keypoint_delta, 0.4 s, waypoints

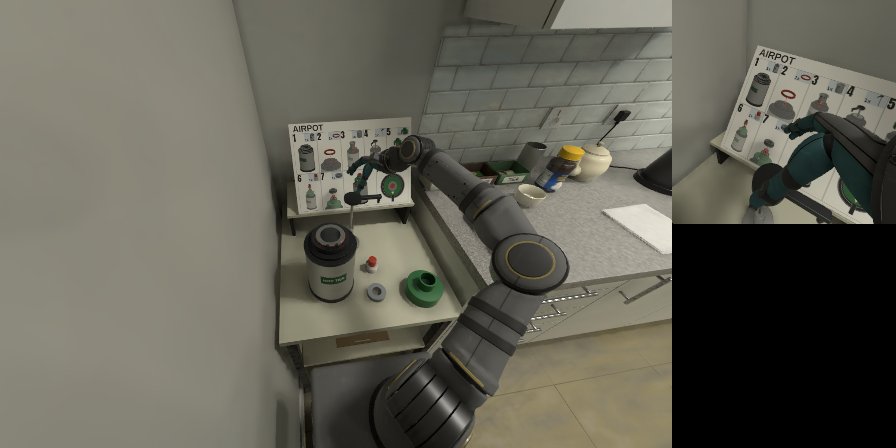R 55 411 593, -54 84 -6, -19 -5 98, 81, tips 13 -10 103, 18 89 104, 4 90 105. Base. Camera 1479, 0 71 71, 100 0 0

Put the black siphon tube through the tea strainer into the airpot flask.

R502563502498495493488495491t500500500i500500501m500500500 B500500500
